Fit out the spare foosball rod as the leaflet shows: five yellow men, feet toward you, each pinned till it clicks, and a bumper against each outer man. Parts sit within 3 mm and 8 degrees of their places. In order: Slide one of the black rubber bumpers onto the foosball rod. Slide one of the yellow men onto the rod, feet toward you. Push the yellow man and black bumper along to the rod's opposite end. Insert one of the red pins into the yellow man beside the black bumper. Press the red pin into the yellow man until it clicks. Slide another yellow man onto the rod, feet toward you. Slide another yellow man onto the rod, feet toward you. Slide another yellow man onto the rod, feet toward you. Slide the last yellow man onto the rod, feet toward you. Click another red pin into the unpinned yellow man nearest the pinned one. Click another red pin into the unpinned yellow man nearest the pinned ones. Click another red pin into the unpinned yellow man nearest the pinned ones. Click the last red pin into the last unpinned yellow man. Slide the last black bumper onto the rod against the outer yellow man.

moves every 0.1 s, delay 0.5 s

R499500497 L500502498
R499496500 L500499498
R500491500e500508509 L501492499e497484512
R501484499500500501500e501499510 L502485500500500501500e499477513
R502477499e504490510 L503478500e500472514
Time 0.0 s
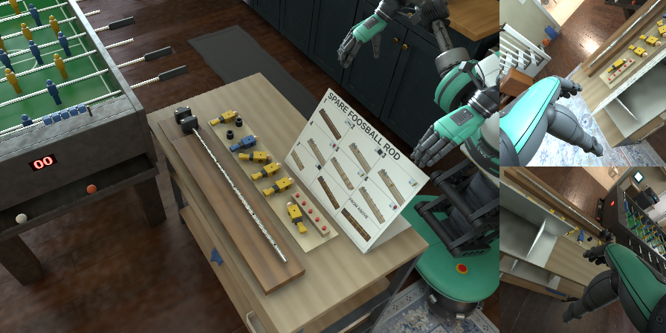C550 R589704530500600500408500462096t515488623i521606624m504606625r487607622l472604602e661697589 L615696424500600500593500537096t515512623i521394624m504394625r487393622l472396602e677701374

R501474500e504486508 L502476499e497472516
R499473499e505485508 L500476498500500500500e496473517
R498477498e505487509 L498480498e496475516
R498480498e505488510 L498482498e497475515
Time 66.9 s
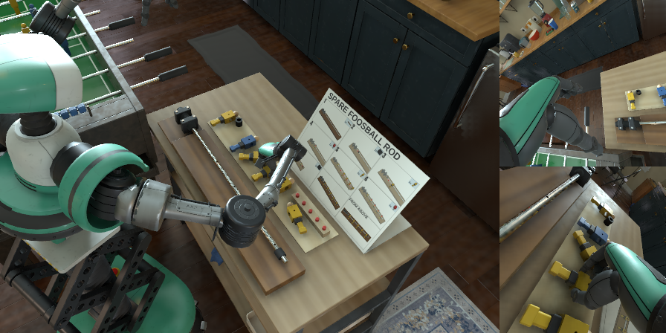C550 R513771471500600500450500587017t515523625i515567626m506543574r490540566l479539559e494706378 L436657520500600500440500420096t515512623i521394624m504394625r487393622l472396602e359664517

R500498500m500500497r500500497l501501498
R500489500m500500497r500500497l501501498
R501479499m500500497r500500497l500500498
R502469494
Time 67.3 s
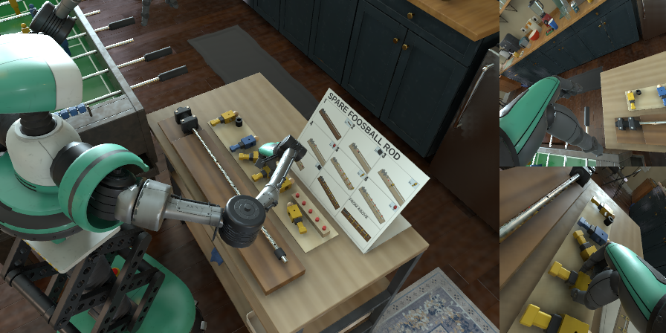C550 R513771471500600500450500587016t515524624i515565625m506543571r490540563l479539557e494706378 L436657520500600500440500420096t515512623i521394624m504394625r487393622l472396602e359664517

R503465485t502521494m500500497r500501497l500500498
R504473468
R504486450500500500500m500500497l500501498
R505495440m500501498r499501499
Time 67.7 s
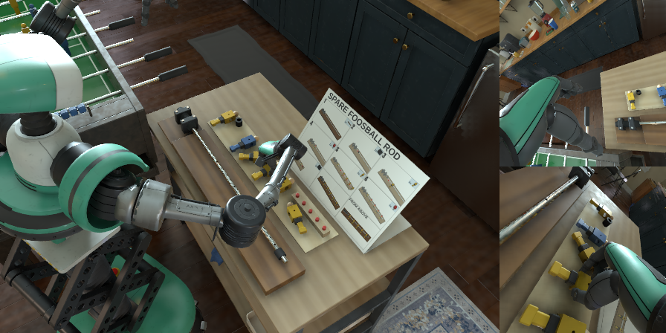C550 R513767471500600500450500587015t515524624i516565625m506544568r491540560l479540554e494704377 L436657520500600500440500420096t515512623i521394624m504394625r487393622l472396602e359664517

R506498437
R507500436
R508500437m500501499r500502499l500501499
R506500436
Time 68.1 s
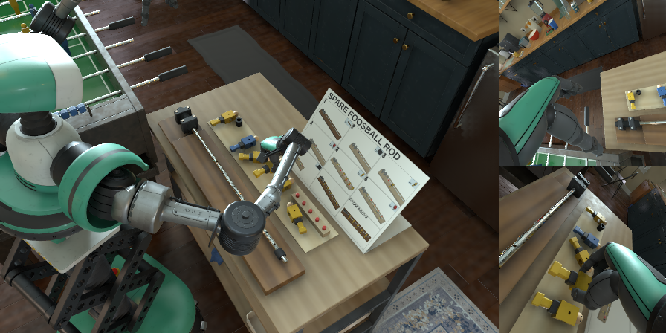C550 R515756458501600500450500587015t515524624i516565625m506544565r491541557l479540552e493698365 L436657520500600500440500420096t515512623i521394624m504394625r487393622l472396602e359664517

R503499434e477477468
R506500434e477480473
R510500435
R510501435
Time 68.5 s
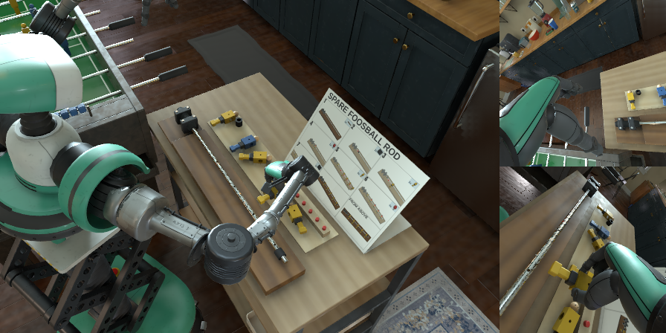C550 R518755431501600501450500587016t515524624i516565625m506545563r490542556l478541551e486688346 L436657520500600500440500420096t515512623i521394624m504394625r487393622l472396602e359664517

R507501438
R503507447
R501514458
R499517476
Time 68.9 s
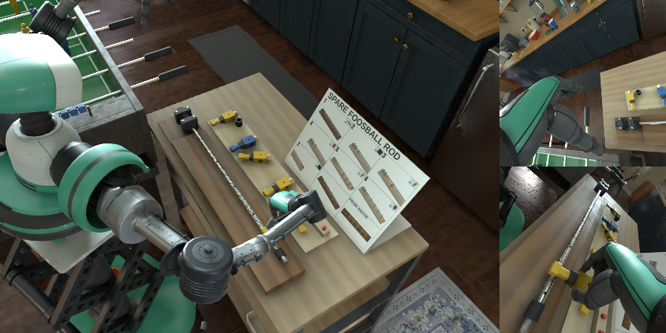C550 R521755403501600501450500587016t515524624i516565625m506545563r490543556l478542550e476678334 L436657519500600500440500420096t515512623i521394624m504394625r487393622l472396602e359664517

R499516490
R499510498
hold
hold
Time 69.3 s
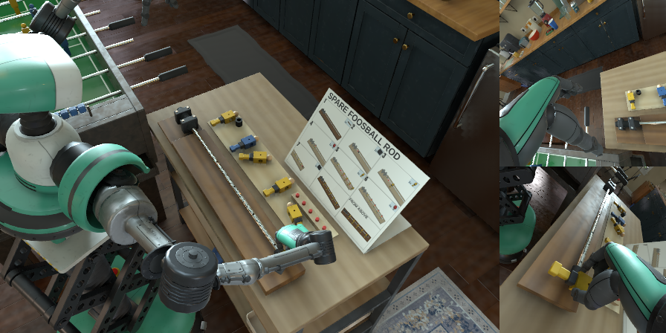C550 R523758380500600501450499587016t515524624i516565625m506545563r490543556l478542550e470675330 L436657520500600500440500420096t515512623i521394624m504394625r487393622l472396602e359664517

hold
hold
R500500500
R499502501499501501500
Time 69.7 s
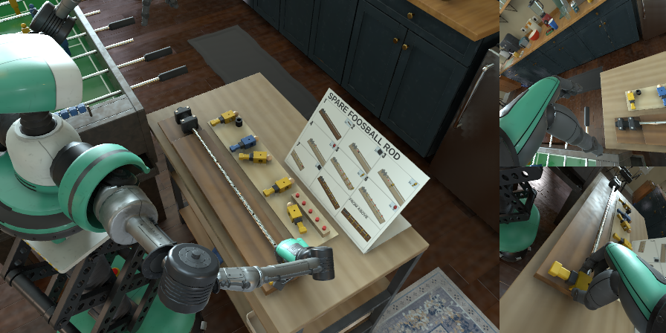C550 R522763377500600500450500587016t515524624i516565625m506545563r490543556l478542550e471676330 L436657520500600500440500420096t515512623i521394624m504394625r487393622l472396602e359664517

R498504502498501502500
R498503503499501502500t503521494
R499501504
R498501504
R497500504
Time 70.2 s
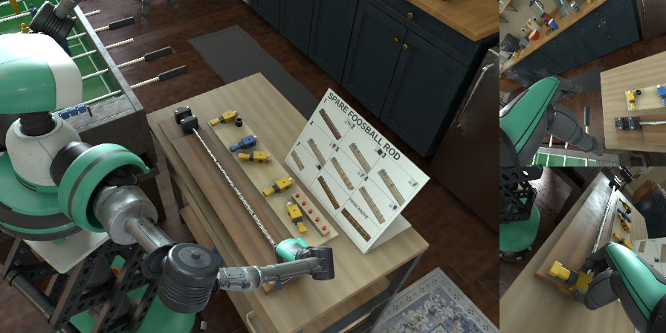C550 R522763377499600500451500587016t515524624i516565625m506545563r490543556l478542550e471676330 L436657520500600500440500420096t515512623i521394624m504394625r487393622l472396602e359664517

R497500503
R498500503
R497501504
R497500504
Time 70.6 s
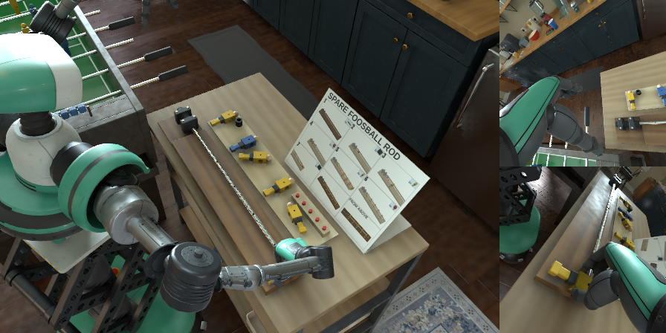C550 R522764379498600499451500587016t516524624i516565625m506545563r490543556l478542550e472676331 L436657520500600500440500420096t515512623i521394624m504394625r487393622l472396602e359664517

R497500504
R497500504
R496500504
R496501503
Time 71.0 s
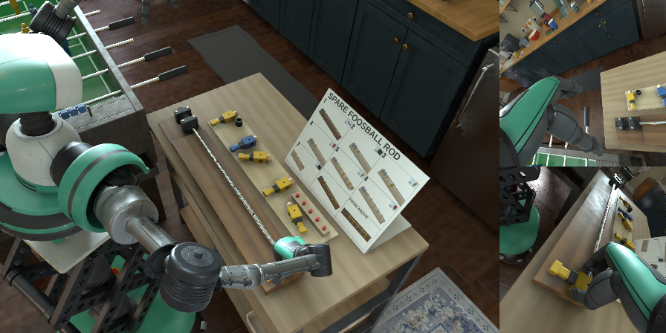C550 R521765380498600499451500587016t517524624i516565625m506545562r490543556l478542550e472676331 L436657520500600500440500420096t515512623i521394624m504394625r487393622l472396602e359664517

hold
R498500501
hold
hold
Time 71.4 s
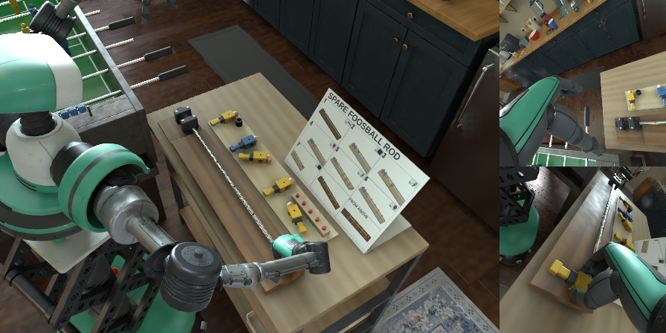C550 R520765382498600499451500587016t517524624i516565625m506545562r490543556l478542550e472676331 L436657520500600500440500420096t515512623i521394624m504394625r487393622l472396602e359664517

Rt500517496i502483495
Rt500507499i501493499
Rt500499500i500501500
hold
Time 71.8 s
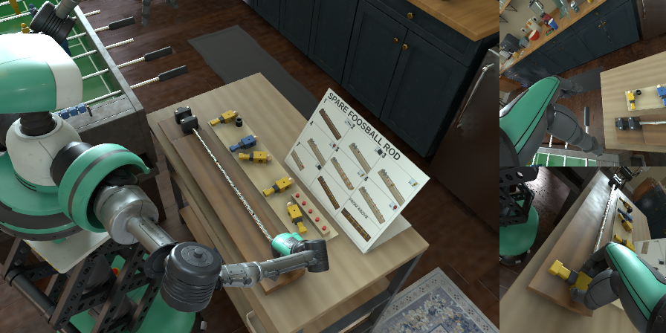C550 R519765383498600499451500587016t517524624i516565625m506545562r490543556l478542550e472676331 L436657520500600500440500420096t515512623i521394624m504394625r487393622l472396602e359664517

Rt501499500i501502500
Rt501498500i501502500
Rt500495500i500506500m500500501r500499501l500500501
Rt499494500i499508500m500499505r500498504l500499503
Rt499497500m500498507l501497504
Rm500498508r500499506l500499504
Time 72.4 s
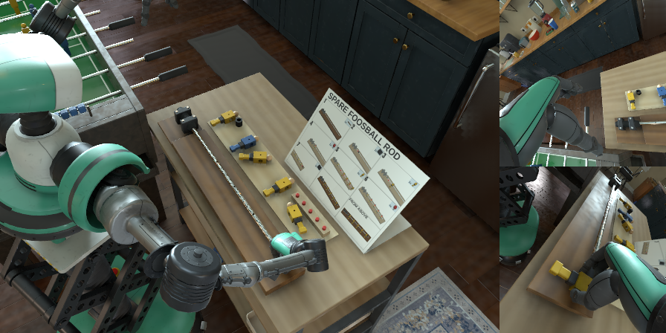C550 R519765383498600499451500587020t516522624i516568626m506545562r490543556l478542550e472676331 L436657520500600500440500420096t515512623i521394624m504394625r487393622l472396602e359664517

R499500501t499501500m500500506r500499505l500499502
R495500509501498499500m500500504r500499504l500500502
R490500519501495498500r500500502
R481499532501492498500m500500501r500500502l501500502
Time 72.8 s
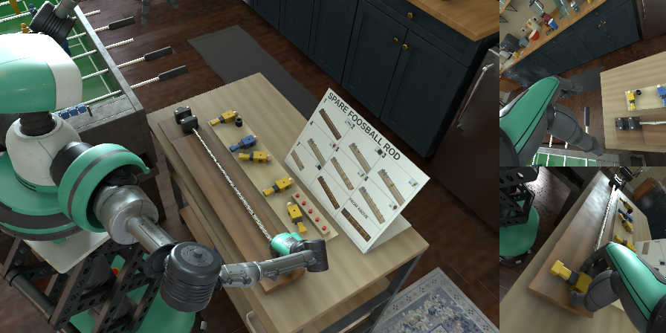C550 R519765383498600499451500587028t516517624i515575626m506544567r490541559l478540553e472676331 L436657520500600500440500420096t515512623i521394624m504394625r487393622l472396602e359664517

R473498543501492499500m500500501
R468498550500494500500l500500502
R466498554500496500500l500500502
R465498557
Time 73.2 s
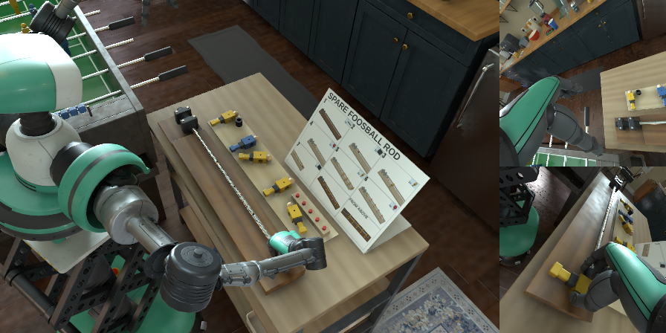C550 R517765387499600500448500586028t515517624i515576626m506543573r490540564l478539556e472676331 L436657519500600500440500420096t515512623i521394624m504394625r487393622l472396602e359664517

R466498558
R466499557
R465500555
R466500557
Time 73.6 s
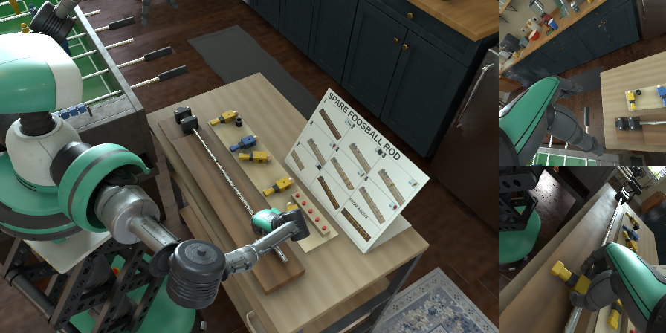C550 R504765407500600499440500580028t515517624i515576626m506543574r490540566l478539559e475678334 L436657520500600500440500420096t515512623i521394624m504394625r487393622l472396602e359664517

R467500560
R467500560
R467499558
R467500555e513525548
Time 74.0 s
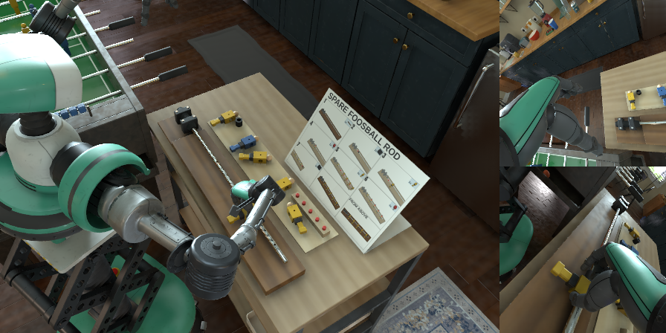C550 R489765432500600499440501580028t515517624i515576626m506543574r490540566l478539559e483685342 L436657520500600500440500420096t515512623i521394624m504394625r487393622l472396602e359664517

R467501554e510521551
R468501554
R469500553
R472500548
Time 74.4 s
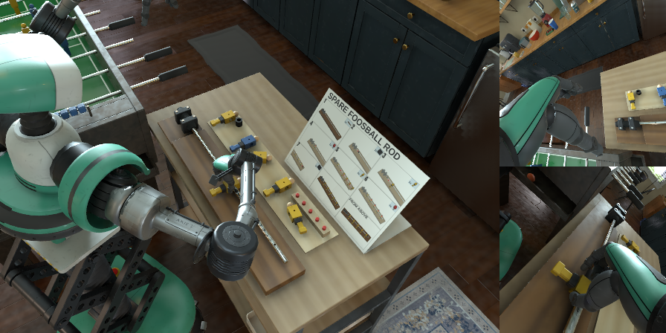C550 R475765457500600499440500580028t515517624i515576626m506543574r490540566l478539559e491699359 L436657520500600500440500420096t515512623i521394624m504394625r487393622l472396602e359664517

R476500542
R481499534
R485499527
R490500518e496500519
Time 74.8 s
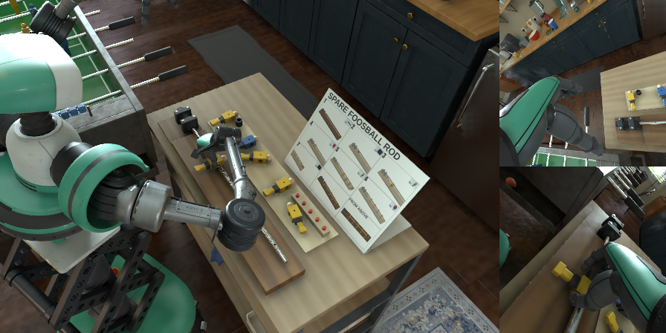C550 R461765481500600500440500580028t515517624i515576626m506543574r490540566l478539559e493708382 L436657520500600500440500420096t515512623i521394624m504394625r487393622l472396602e359664517

R494500511
hold
R499500501
hold
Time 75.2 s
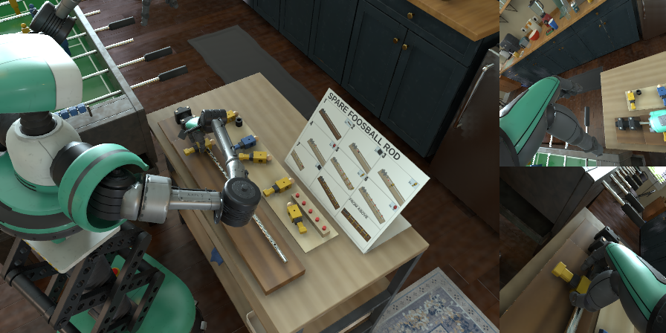C550 R452765497500600499440500580028t515517624i515576626m506543574r490540566l478539559e491712399 L436657520500600500440500420096t515512623i521394624m504394625r487393622l472396602e359664517

hold
R502490498
R503480497
R502476498
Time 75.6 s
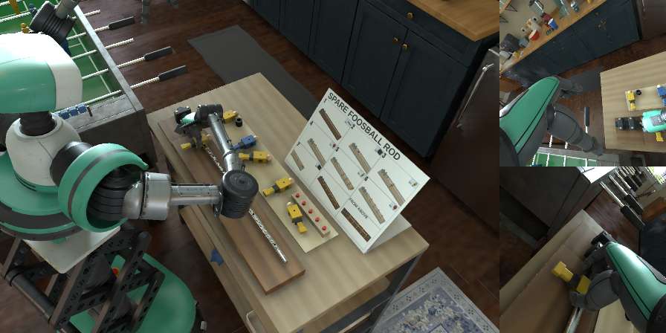C550 R450765500500600500440500580028t515517624i515576626m506543574r490540566l478539559e490711402 L436657520500600500440500420096t515512623i521394624m504394625r487393622l472396602e359664517

R501481499
R500489500
R500496500
hold
hold
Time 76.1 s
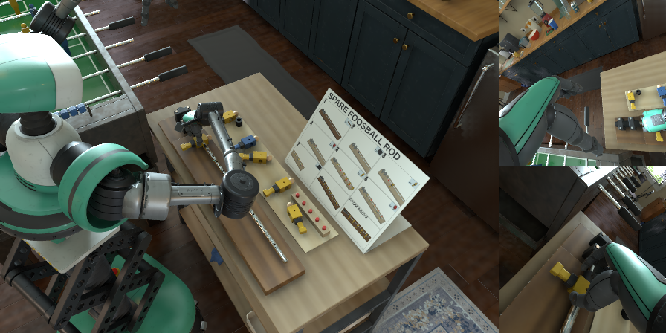C550 R451760499500600500440500580027t515517624i515576626m506543574r490540566l478539559e491709401 L436657520500600500440500420096t515512623i521394624m504394625r487393622l472396602e359664517

Rt500499500i500502500
Rt500493501i500509501
Rt500483501i500519500
Rt500477500i500523499
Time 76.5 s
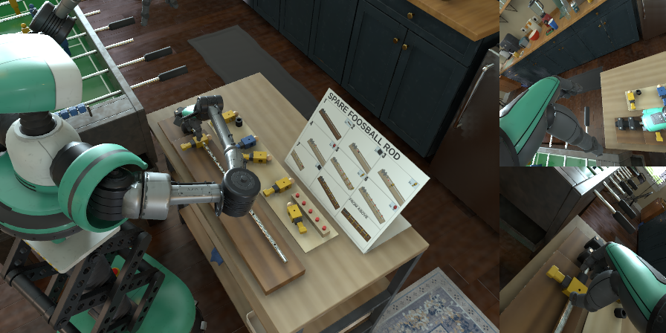C550 R451756499500600500440500580027t515517624i515576626m506543574r490540566l478539559e491708401 L436657520500600500440500420096t515512623i521394624m504394625r487393622l472396602e359664517

Rt500478497i500519497
Rt500487497
Ri500504499
hold
hold
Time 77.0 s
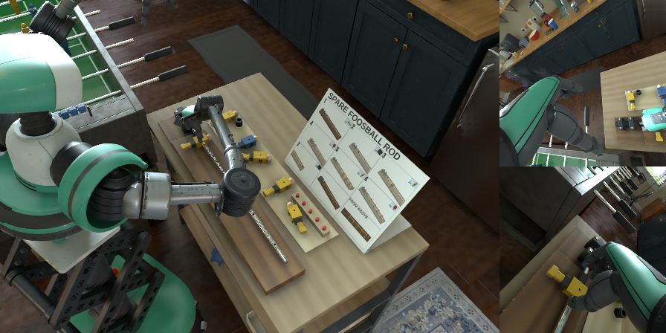C550 R451756499500600500440500580060t515497625i515599626m506543574r490540566l478539559e491708401 L436657520500600500440500420096t515512623i521394624m504394625r487393622l472396602e359664517

hold
hold
hold
hold
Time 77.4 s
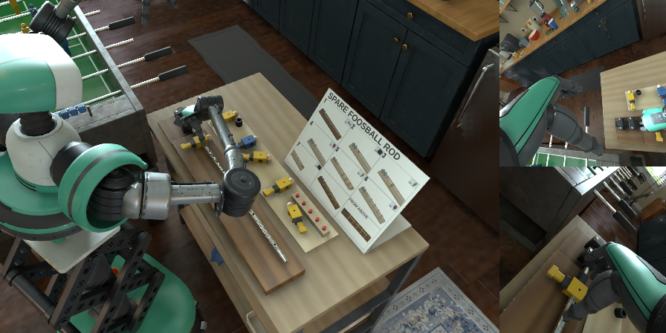C550 R451756499500600500440500580071t515488623i515605624m506543574r490540566l478539559e491708401 L436657520500600500440500420096t515512623i521394624m504394625r487393622l472396602e359664517

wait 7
R507500494500502499500t500511502i500489502
R516500487501505499500t500516501i500484501
R530502478502508498500t500516497i500485497
R541503471502511497500t500512491i500488489
R544503467502513497500t501512484i501488483e505488455
R543501466502514497500t501509486i501490487e502486455
R544500466501514496500t501510491i501490493e499485456
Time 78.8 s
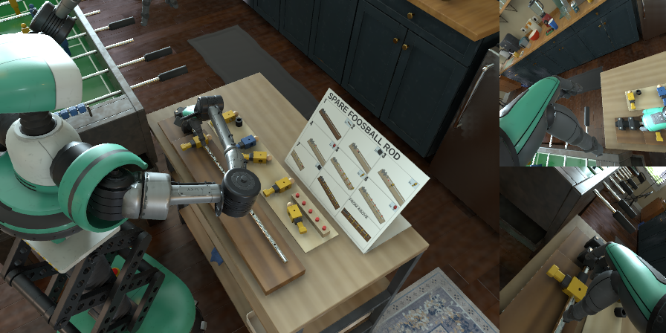C550 R454756496501600501443500582057t515497624i515595625m506543574r490540566l478539559e492708397 L436657520500600500440500420096t515512623i521394624m504394625r487393622l472396602e359664517

R546500466501514496500t501511497i501490499e497483459
R547501466501513496500t501511499i501495500
R548502467500513496500i501495500
R547500465500514496500t499496499i500498499
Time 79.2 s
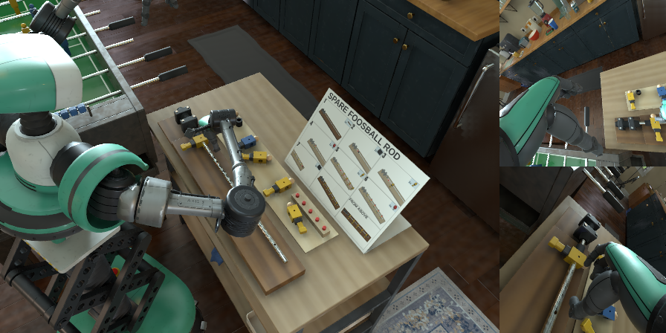C550 R470757485505600503457499590033t516513612i516579611m506543574r490540566l478539559e494703378 L436657520500600500440500420096t515512623i521394624m504394625r487393622l472396602e359664517

R546499462500514496500t500498499i501495498m500500498r500500498l501500499
R547500462500513496500t501500500i500499500m500501500r500500501l501500500
R550501465500513496500t501503501m500500501r500500501
R550502467500514496500t500501500i500500501m500500501l500500501
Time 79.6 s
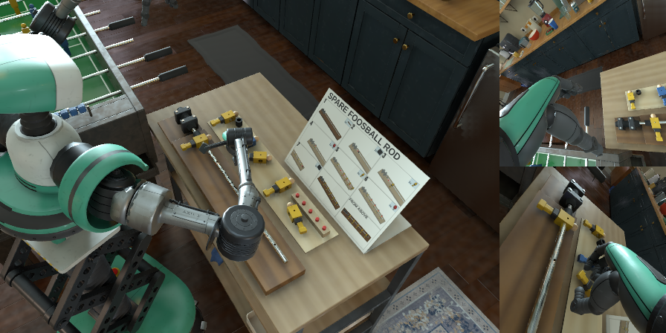C550 R493757469512599503479500598015t517527607i517569608m506543574r490540566l478539559e492697361 L436657520500600500440500420096t515512623i521394624m504394625r487393622l472396602e359664517

R548501468500514496500t500504499i501495499m500500499r500500499l500500499
R545502467499513496500t500502500i500500501m499500500r499500500l500500501
R543505468499512496500t500503499i500498499m499500500l500499500
R540509470500509497500t500500501i499502501m500500501r500500501l500500501
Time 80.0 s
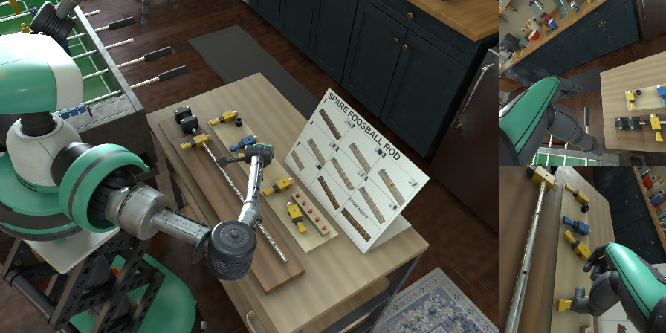C550 R512757454518598501496500600015t517525606i518566607m506544573r490540566l479539559e487691349 L436657519500600500440500420096t515512623i521394624m504394625r487393622l472396602e359664517

R535512473500507498500
R526512481499505498500
R515509489i500501500
R506505495
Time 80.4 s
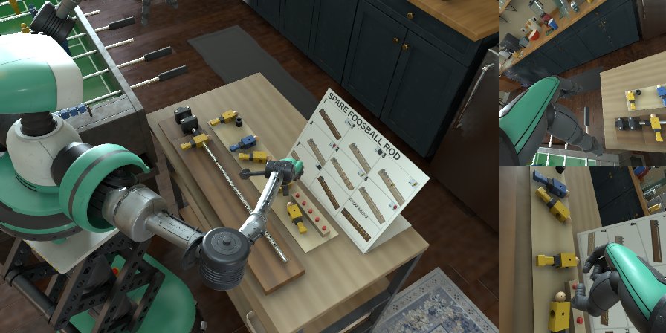C550 R532758440523597496516500599011t517528606i518564608m506543574r490540566l479539559e485687345 L436657520500600500440500420096t515512623i521394624m504394625r487393622l472396602e359664517

R502501499
hold
hold
hold
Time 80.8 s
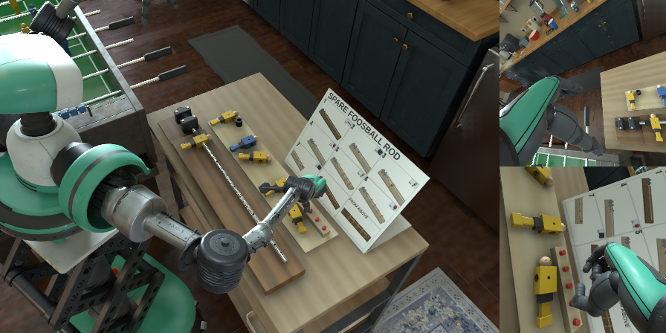C550 R546763430525597494526500597011t517528607i517565608m506543574r490540567l479539560e485688345 L436657520500600500440500420096t515512623i521394624m504394625r487393622l472396602e359664517

hold
R500510498500501500500
R500519496
R500521497
R500517498
R499510499
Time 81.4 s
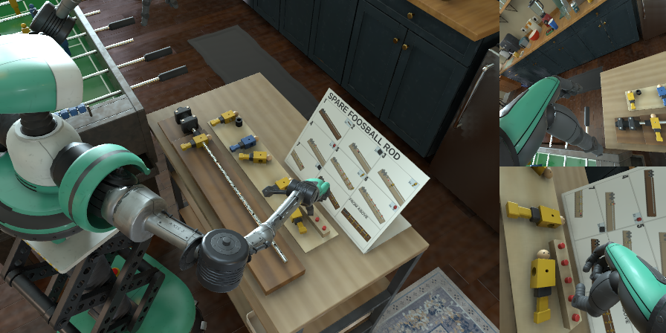C550 R547764429525597493526500597012t517528607i517566608m506544574r490540567l479539560e485688345 L436657520500600500440500420096t515512623i521394624m504394625r487393622l472396602e359664517

hold
hold
hold
Rt500503500i500497500
